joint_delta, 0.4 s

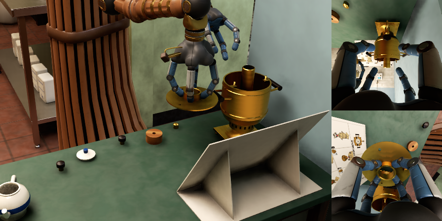R joints -29 17 36 93 -10 -106 -130, 641 -236 256, 0 1 -100, -53 85 0, 49, tips 0 -34 178, 33 0 178, 0 35 179, -36 0 179. L joints 4 -25 -13 121 12 -51 -69, 527 79 268, 66 -32 -68, -14 84 -53, 95, tips 0 57 179, 57 0 178, 0 -57 179, -57 0 179. Torso joints 622. Base. Camera 1418 -1290 908, -56 67 -48, 76 65 3

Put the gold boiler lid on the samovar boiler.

R465535496515477457567485t500525487i467500481m497463480r537502480 Lt500500500i500500500m500499500r500500500 B500500500
